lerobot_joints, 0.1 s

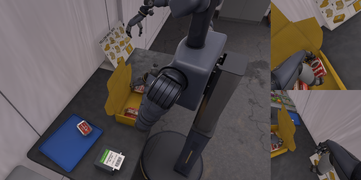R joints 128 67 -124 110 -69 52 172, 501 -260 1151, -5 2 -100, 72 70 -2, 45, tips 15 17 124, 21 77 125, 4 77 125, -12 77 121, -28 79 109. L joints 15 1 -68 109 -21 -102 75, 360 -77 872, 1 -7 -100, -98 -19 0, 65, tips 15 -7 125, 21 -87 126, 4 -87 126, -13 -86 122, -28 -84 109. Torso joints 779. Base. Camera -77 636 1759, 38 -56 -73, -85 -53 -3
{"right_j1.pos": 127.7, "right_j2.pos": 67.3, "right_j3.pos": -123.6, "right_j4.pos": 109.9, "right_j5.pos": -69.2, "right_j6.pos": 51.7, "right_j7.pos": 172.2, "right_grip.pos": 47, "right_thumb_x.pos": 15.5, "right_thumb_y.pos": 17.2, "right_thumb_z.pos": 124.1, "right_index_x.pos": 21.2, "right_index_y.pos": 76.7, "right_index_z.pos": 125.2, "right_middle_x.pos": 4.1, "right_middle_y.pos": 76.9, "right_middle_z.pos": 125.2, "right_ring_x.pos": -12.3, "right_ring_y.pos": 77.1, "right_ring_z.pos": 121.2, "right_little_x.pos": -27.9, "right_little_y.pos": 79.0, "right_little_z.pos": 109.1, "left_j1.pos": 15.4, "left_j2.pos": 1.1, "left_j3.pos": -68.2, "left_j4.pos": 108.8, "left_j5.pos": -21.2, "left_j6.pos": -101.7, "left_j7.pos": 74.7, "left_grip.pos": 68, "left_thumb_x.pos": 15.3, "left_thumb_y.pos": -6.7, "left_thumb_z.pos": 124.8, "left_index_x.pos": 21.3, "left_index_y.pos": -87.0, "left_index_z.pos": 125.6, "left_middle_x.pos": 3.8, "left_middle_y.pos": -86.8, "left_middle_z.pos": 125.5, "left_ring_x.pos": -13.3, "left_ring_y.pos": -86.1, "left_ring_z.pos": 121.5, "left_little_x.pos": -27.5, "left_little_y.pos": -83.9, "left_little_z.pos": 109.1, "t1.pos": 779.1, "forward.pos": 0.0, "left.pos": 0.0, "turn_left.pos": 0.0}

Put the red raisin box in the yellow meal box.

{"right_j1.pos": 127.7, "right_j2.pos": 67.3, "right_j3.pos": -123.6, "right_j4.pos": 109.9, "right_j5.pos": -69.3, "right_j6.pos": 51.7, "right_j7.pos": 172.2, "right_grip.pos": 46, "right_thumb_x.pos": 15.6, "right_thumb_y.pos": 17.7, "right_thumb_z.pos": 124.0, "right_index_x.pos": 21.2, "right_index_y.pos": 76.8, "right_index_z.pos": 125.2, "right_middle_x.pos": 4.2, "right_middle_y.pos": 76.4, "right_middle_z.pos": 125.1, "right_ring_x.pos": -12.3, "right_ring_y.pos": 77.1, "right_ring_z.pos": 121.2, "right_little_x.pos": -27.9, "right_little_y.pos": 79.1, "right_little_z.pos": 109.1, "left_j1.pos": 14.5, "left_j2.pos": 1.1, "left_j3.pos": -68.3, "left_j4.pos": 106.8, "left_j5.pos": -22.0, "left_j6.pos": -100.1, "left_j7.pos": 76.2, "left_grip.pos": 52, "left_thumb_x.pos": 14.9, "left_thumb_y.pos": -17.2, "left_thumb_z.pos": 124.7, "left_index_x.pos": 21.2, "left_index_y.pos": -81.7, "left_index_z.pos": 125.7, "left_middle_x.pos": 3.9, "left_middle_y.pos": -83.2, "left_middle_z.pos": 125.3, "left_ring_x.pos": -12.8, "left_ring_y.pos": -84.4, "left_ring_z.pos": 121.5, "left_little_x.pos": -27.5, "left_little_y.pos": -84.0, "left_little_z.pos": 109.1, "t1.pos": 779.1, "forward.pos": 0.0, "left.pos": 0.1, "turn_left.pos": 0.0}
